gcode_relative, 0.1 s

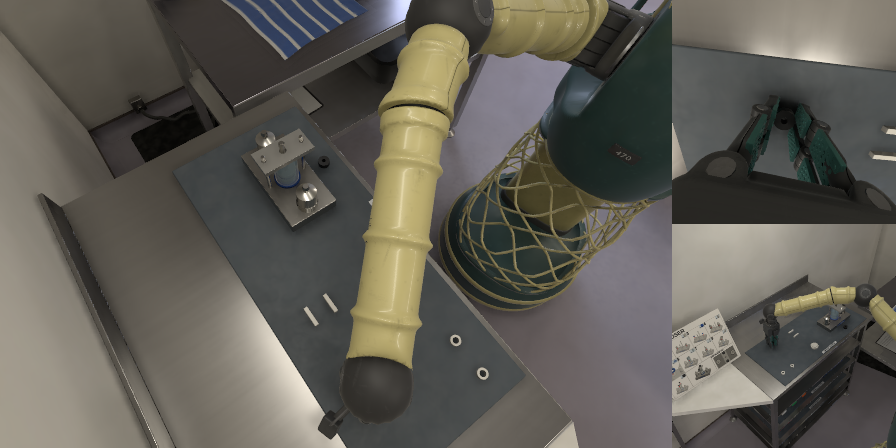R 940 -142 31, 0 0 -100, -42 -91 0, 24. Camera 995 -165 755, -34 -26 -90, -64 76 2

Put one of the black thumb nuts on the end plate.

G91 G1 X1.1 Y0.3 Z5.6 A0.0 B0.0 C0.0 S0.0
